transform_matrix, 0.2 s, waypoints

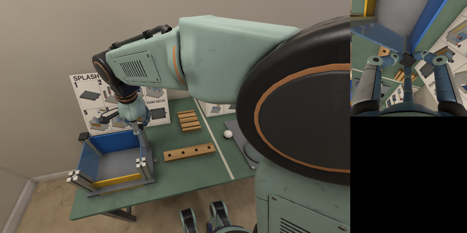R 393 266 171, 4 -2 -100, 100 -1 4, 28, tips 0 -21 145, 20 10 146, -21 10 146. Base. Head -12 48. Camera 60 193 574, 65 -14 -74, -21 -98 0
matrix: 0.013 0.999 0.038 0.393 1.000 -0.012 -0.017 0.266 -0.016 0.039 -0.999 0.171; gripper: 0.028; thumb: 0.000 -0.021 0.145; index: 0.020 0.010 0.146; middle: -0.021 0.010 0.146
base: 0.000 0.000 0.000
head: -0.208 0.838

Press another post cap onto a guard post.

matrix: 0.013 0.999 0.036 0.393 1.000 -0.013 -0.018 0.265 -0.018 0.037 -0.999 0.164; gripper: 0.013; thumb: 0.000 -0.009 0.140; index: -0.001 0.000 0.135; middle: 0.001 -0.001 0.135
head: -0.205 0.838
